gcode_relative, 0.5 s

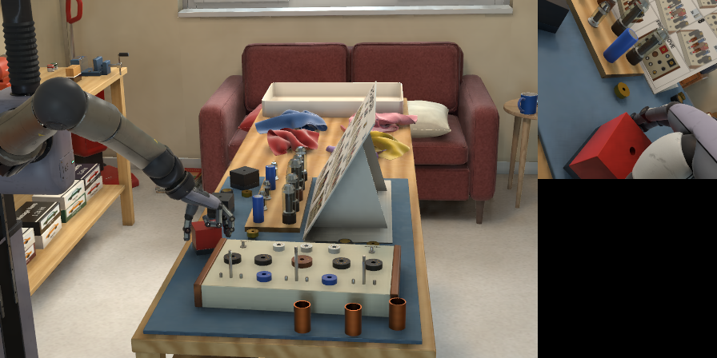R 443 -65 45, 0 0 -100, 92 39 0, 74, tips 13 -4 104, 20 82 106, 5 83 106, -8 34 56. Base. Camera 804 -1705 718, -13 94 -31, 99 13 -3

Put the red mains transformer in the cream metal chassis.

G91 G1 X0.0 Y0.0 Z0.0 A0.0 B0.0 C0.0 S37.5
M100 (thumb) -0.1 12.3 -0.1
M100 (index) 0.0 -17.4 0.1
M100 (middle) -0.1 -19.5 0.3
